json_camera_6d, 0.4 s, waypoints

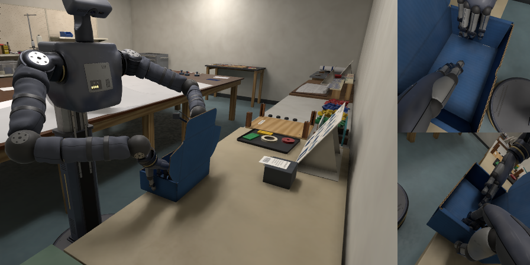R -157 194 953, -3 94 34, 46 -29 84, 23, tips 15 32 124, 22 70 128, 2 69 126, -13 86 121, -28 90 109. L -91 123 1136, -52 65 55, -22 -72 65, 30, tips 56 -104 74, 27 -143 97, 4 -153 102, -18 -145 98, -40 -123 85. Base. Camera 1347, 3 -94 -34
{"right": {"position": [-0.157, 0.194, 0.953], "rotation": [-0.890, -0.184, 0.418, 0.455, -0.289, 0.842], "gripper": 0.023, "thumb": [0.015, 0.032, 0.124], "index": [0.022, 0.070, 0.128], "middle": [0.002, 0.069, 0.126], "ring": [-0.013, 0.086, 0.121], "little": [-0.028, 0.090, 0.109]}, "left": {"position": [-0.091, 0.123, 1.136], "rotation": [-0.825, -0.219, -0.521, -0.220, -0.724, 0.653], "gripper": 0.030, "thumb": [0.056, -0.104, 0.074], "index": [0.027, -0.143, 0.097], "middle": [0.004, -0.153, 0.102], "ring": [-0.018, -0.145, 0.098], "little": [-0.040, -0.123, 0.085]}, "base": [0.000, 0.000, 0.000]}

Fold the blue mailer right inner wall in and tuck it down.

{"right": {"position": [-0.156, 0.194, 0.945], "rotation": [-0.887, -0.186, 0.422, 0.460, -0.282, 0.842], "gripper": 0.007, "thumb": [0.015, 0.036, 0.124], "index": [0.021, 0.057, 0.125], "middle": [0.004, 0.068, 0.125], "ring": [-0.012, 0.077, 0.121], "little": [-0.028, 0.081, 0.109]}, "left": {"position": [-0.094, 0.135, 1.151], "rotation": [-0.795, -0.200, -0.572, -0.196, -0.809, 0.555], "gripper": 0.015, "thumb": [0.056, -0.104, 0.074], "index": [0.027, -0.143, 0.097], "middle": [-0.005, -0.142, 0.112], "ring": [-0.028, -0.136, 0.105], "little": [-0.040, -0.122, 0.085]}, "base": [0.000, 0.000, -0.001]}
